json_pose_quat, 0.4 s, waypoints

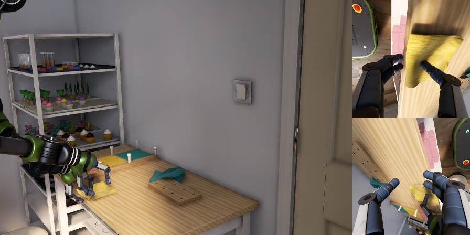R 346 -188 882, 47 9 -88, -85 32 -43, 50, tips 0 -34 145, 12 33 146, -12 33 146. L 354 -19 786, 39 2 -92, 92 4 39, 35, tips 0 28 145, 12 -25 146, -12 -24 147. Base. Camera -134 -1303 1383, 59 78 -21, 80 -60 -3
{"right": {"position": [0.346, -0.188, 0.882], "rotation": [0.224, -0.575, 0.780, -0.109], "gripper": 0.050, "thumb": [0.000, -0.034, 0.145], "index": [0.012, 0.033, 0.146], "middle": [-0.012, 0.033, 0.146]}, "left": {"position": [0.354, -0.019, 0.786], "rotation": [0.136, 0.678, 0.708, 0.143], "gripper": 0.035, "thumb": [0.000, 0.028, 0.145], "index": [0.012, -0.025, 0.146], "middle": [-0.012, -0.024, 0.147]}, "base": [0.000, 0.000, 0.000]}

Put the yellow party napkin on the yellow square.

{"right": {"position": [0.347, -0.188, 0.882], "rotation": [0.225, -0.577, 0.778, -0.101], "thumb": [0.000, -0.034, 0.146], "index": [0.012, 0.033, 0.147], "middle": [-0.012, 0.034, 0.146]}, "left": {"position": [0.352, -0.020, 0.783], "rotation": [0.147, 0.675, 0.706, 0.157], "gripper": 0.029, "thumb": [0.000, 0.025, 0.145]}}
